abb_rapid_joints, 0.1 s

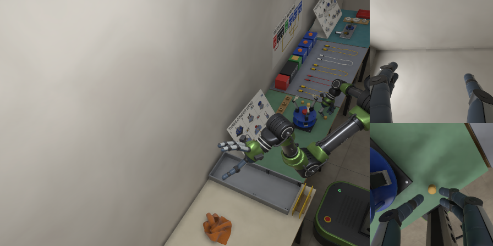R joints 29 -10 89 41 -78 87, 382 -306 856, 0 0 -100, -56 -83 0, 30, tips 0 -24 146, 12 23 146, -12 23 147. L joints 58 58 107 -4 -107 -7, 451 813 1666, 55 83 12, -4 17 -98, 126, tips 0 75 145, 12 -74 147, -12 -74 146. Torso joints 817. Base. Camera 43 1325 2592, 50 -47 -72, -81 -56 -20
T_ROB_R: MoveAbsJ [29.0,-10.2,89.1,40.8,-78.4,86.7], vmax, fine, tool0;
T_ROB_R: g_MoveTo 29.8;
T_ROB_R: Set_thumb [0.0,-23.7,145.7];
T_ROB_R: Set_index [11.5,23.1,146.5];
T_ROB_R: Set_middle [-11.5,23.3,146.5];
T_ROB_L: MoveAbsJ [57.6,57.5,107.0,-4.2,-106.9,-7.4], vmax, fine, tool0;
T_ROB_L: g_MoveTo 126.1;
T_ROB_L: Set_thumb [0.0,75.2,145.4];
T_ROB_L: Set_index [11.5,-73.6,146.7];
T_ROB_L: Set_middle [-11.5,-73.7,146.3];
Set_torso [816.6];
Set_base [0.0,0.0,0.0];

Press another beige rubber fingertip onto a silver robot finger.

T_ROB_R: MoveAbsJ [29.0,-10.0,88.0,40.9,-77.7,86.1], vmax, fine, tool0;
T_ROB_R: g_MoveTo 31.1;
T_ROB_R: Set_thumb [0.0,-25.2,145.7];
T_ROB_R: Set_index [11.5,24.6,146.5];
T_ROB_R: Set_middle [-11.5,24.9,146.5];
T_ROB_L: Set_index [11.5,-74.1,146.5];
T_ROB_L: Set_middle [-11.5,-74.6,146.3];
Set_base [0.0,-0.2,0.0];
